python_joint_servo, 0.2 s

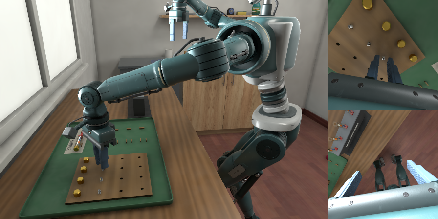R joints 103 10 -68 84 -78 115 -100, 417 -3 331, 0 0 -100, 0 -100 0, 110. L joints 66 98 -86 78 -82 71 -126, 288 658 38, 0 0 -100, 97 -26 0, 20. Torso joints 375. Base. Camera -187 1048 442, 51 -77 -38, -84 -55 0
right.servo_j([1.804, 0.175, -1.187, 1.472, -1.363, 2.007, -1.753])
right.gripper.move(0.110)
left.servo_j([1.150, 1.710, -1.503, 1.367, -1.439, 1.244, -2.194])
left.gripper.move(0.020)
torso.move(0.375)
base.move(0.000, 0.000, 0.000)

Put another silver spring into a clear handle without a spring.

left.servo_j([1.136, 1.698, -1.519, 1.360, -1.431, 1.214, -2.194])
